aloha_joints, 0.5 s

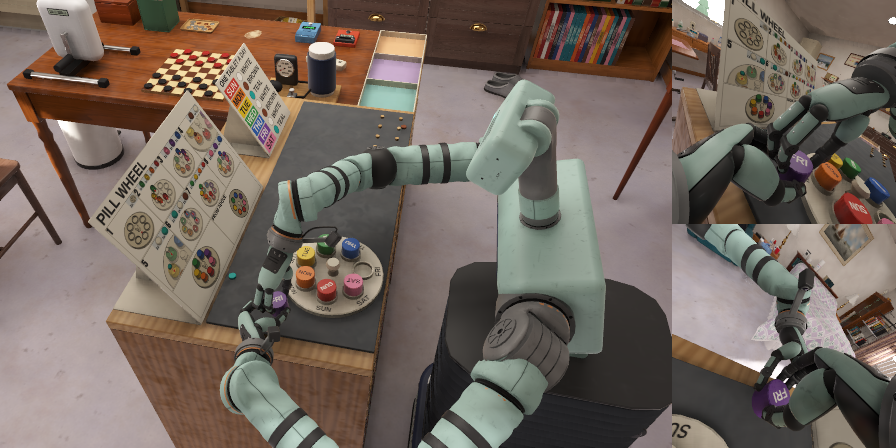R joints 103 13 -47 70 98 -93 33, 553 174 84, -1 -3 -100, 38 93 -3, 32, tips 12 17 104, 18 61 105, 3 62 105. L joints 51 68 -25 96 149 -61 37, 557 177 65, -39 -87 -32, -92 38 9, 31, tips 13 -17 105, 17 -60 105, 4 -61 105. Torso joints 113. Camera 325 713 881, 15 -68 -72, -98 -22 1
[0.895, 1.191, -0.436, 1.680, 2.593, -1.061, 0.640, 0.38, 0.013, -0.017, 0.105, 0.017, -0.060, 0.105, 0.004, -0.061, 0.105, 1.802, 0.223, -0.816, 1.221, 1.705, -1.615, 0.568, 0.40, 0.012, 0.017, 0.104, 0.018, 0.061, 0.105, 0.003, 0.062, 0.105, 0.113]

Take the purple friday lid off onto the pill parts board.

[0.894, 1.190, -0.438, 1.681, 2.590, -1.060, 0.640, 0.19, 0.016, -0.050, 0.092, 0.017, -0.040, 0.099, 0.004, -0.050, 0.101, 1.815, 0.223, -0.811, 1.214, 1.717, -1.623, 0.570, 0.21, 0.014, 0.038, 0.099, 0.017, 0.048, 0.102, 0.004, 0.053, 0.103, 0.113]
